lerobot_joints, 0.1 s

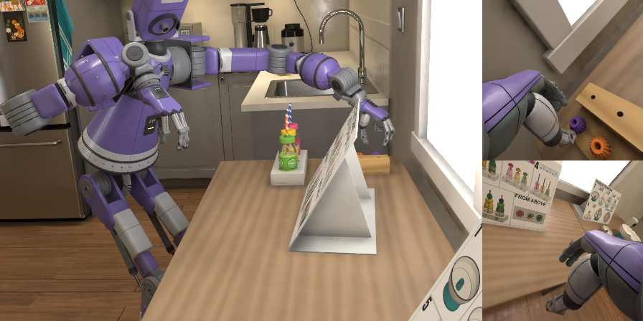R joints 70 79 -21 142 -114 96 -115, 405 -289 227, -1 0 -100, 97 -24 -1, 67, tips 15 6 125, 24 88 126, 7 88 125, -10 40 66. L joints 115 57 -98 74 70 -45 36, 652 387 84, 1 0 -100, -99 -14 -1, 44, tips 15 -18 125, 23 -76 125, 6 -76 125, -10 -40 66. Torso joints 395. Base. Camera 1312 -1230 548, -57 77 -28, 81 58 -6
{"right_j1.pos": 70.5, "right_j2.pos": 78.9, "right_j3.pos": -21.2, "right_j4.pos": 141.6, "right_j5.pos": -113.6, "right_j6.pos": 95.8, "right_j7.pos": -114.8, "right_grip.pos": 69, "right_thumb_x.pos": 15.1, "right_thumb_y.pos": 6.2, "right_thumb_z.pos": 124.6, "right_index_x.pos": 23.5, "right_index_y.pos": 87.7, "right_index_z.pos": 125.6, "right_middle_x.pos": 6.7, "right_middle_y.pos": 87.7, "right_middle_z.pos": 125.3, "right_ring_x.pos": -9.9, "right_ring_y.pos": 40.3, "right_ring_z.pos": 65.9, "left_j1.pos": 114.6, "left_j2.pos": 57.1, "left_j3.pos": -98.2, "left_j4.pos": 73.6, "left_j5.pos": 69.6, "left_j6.pos": -44.8, "left_j7.pos": 35.7, "left_grip.pos": 45, "left_thumb_x.pos": 15.1, "left_thumb_y.pos": -17.5, "left_thumb_z.pos": 124.6, "left_index_x.pos": 23.3, "left_index_y.pos": -76.1, "left_index_z.pos": 125.1, "left_middle_x.pos": 6.1, "left_middle_y.pos": -75.9, "left_middle_z.pos": 124.9, "left_ring_x.pos": -9.8, "left_ring_y.pos": -40.3, "left_ring_z.pos": 66.5, "t1.pos": 394.7, "forward.pos": 0.0, "left.pos": 0.0, "turn_left.pos": 0.0}

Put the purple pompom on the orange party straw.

{"right_j1.pos": 70.4, "right_j2.pos": 78.9, "right_j3.pos": -21.2, "right_j4.pos": 141.6, "right_j5.pos": -113.6, "right_j6.pos": 95.8, "right_j7.pos": -114.8, "right_grip.pos": 70, "right_thumb_x.pos": 15.2, "right_thumb_y.pos": 6.3, "right_thumb_z.pos": 124.7, "right_index_x.pos": 23.5, "right_index_y.pos": 87.6, "right_index_z.pos": 125.6, "right_middle_x.pos": 6.8, "right_middle_y.pos": 87.7, "right_middle_z.pos": 125.3, "right_ring_x.pos": -9.9, "right_ring_y.pos": 40.2, "right_ring_z.pos": 66.0, "left_j1.pos": 113.6, "left_j2.pos": 56.6, "left_j3.pos": -98.2, "left_j4.pos": 73.1, "left_j5.pos": 68.8, "left_j6.pos": -43.8, "left_j7.pos": 36.4, "left_grip.pos": 45, "left_thumb_x.pos": 15.1, "left_thumb_y.pos": -18.1, "left_thumb_z.pos": 125.1, "left_index_x.pos": 23.3, "left_index_y.pos": -76.2, "left_index_z.pos": 125.1, "left_middle_x.pos": 6.1, "left_middle_y.pos": -76.1, "left_middle_z.pos": 124.7, "left_ring_x.pos": -9.8, "left_ring_y.pos": -40.3, "left_ring_z.pos": 66.6, "t1.pos": 394.7, "forward.pos": 0.1, "left.pos": -0.1, "turn_left.pos": 0.0}
